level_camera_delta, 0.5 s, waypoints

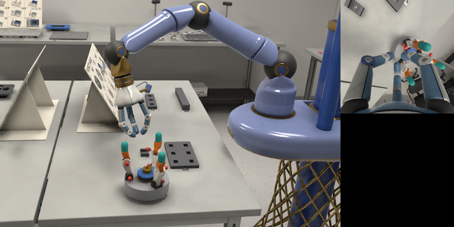R -80 546 1138, 27 95 -18, 27 -25 -93, 19, tips 0 -17 146, 15 9 146, -15 9 146. Base. Camera 1526, 2 39 92, 100 -4 0

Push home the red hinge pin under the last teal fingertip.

R510528503469422510501t500500500i500500500m500500500 B500500500
